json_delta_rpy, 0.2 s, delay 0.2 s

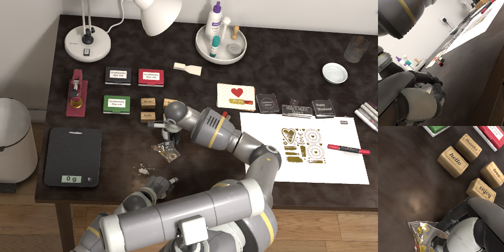R 573 -379 777, -34 31 -89, 66 -59 -46, 0, tips 12 37 103, 18 46 105, 3 46 104, -11 43 102, -23 44 92. L 457 -255 773, 6 -37 -93, -16 91 -38, 0, tips 27 -65 80, 25 -92 102, 5 -33 54, -8 -32 50, -18 -32 46. Camera -20 426 2360, 31 -48 -82, -72 -68 12

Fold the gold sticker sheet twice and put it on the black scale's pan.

{"right": {"position": {"x": 0.9, "y": 0.0, "z": -2.6}, "rotation": {"roll": -5.7, "pitch": -5.8, "yaw": 0.7}, "thumb": {"thumb_x": -1.1, "thumb_y": -8.1, "thumb_z": 3.1}, "index": {"index_x": -0.6, "index_y": 5.0, "index_z": 1.9}, "middle": {"middle_x": 0.0, "middle_y": 2.3, "middle_z": 1.1}, "ring": {"ring_x": 0.0, "ring_y": 5.4, "ring_z": 0.1}, "little": {"little_x": -0.1, "little_y": 3.6, "little_z": 0.0}}}
